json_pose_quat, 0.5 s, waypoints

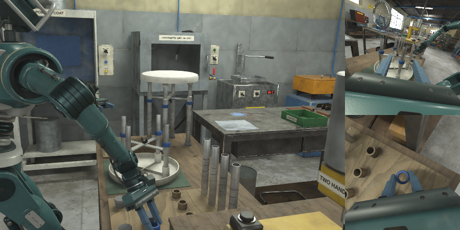R 280 -571 47, 19 -49 -85, -94 -35 0, 34. L 458 143 250, 12 -99 0, -99 -12 0, 56. Base. Camera -176 -1268 607, 58 78 -25, 81 -59 2
{"right": {"position": [0.280, -0.571, 0.047], "rotation": [0.156, 0.791, -0.548, 0.225], "gripper": 0.034}, "left": {"position": [0.458, 0.143, 0.250], "rotation": [0.468, 0.528, -0.470, 0.530], "gripper": 0.056}, "base": [0.000, 0.000, 0.000]}

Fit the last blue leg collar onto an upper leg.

{"right": {"position": [0.290, -0.553, 0.135], "rotation": [0.155, 0.793, -0.544, 0.226], "gripper": 0.000}, "left": {"position": [0.459, 0.143, 0.250]}}
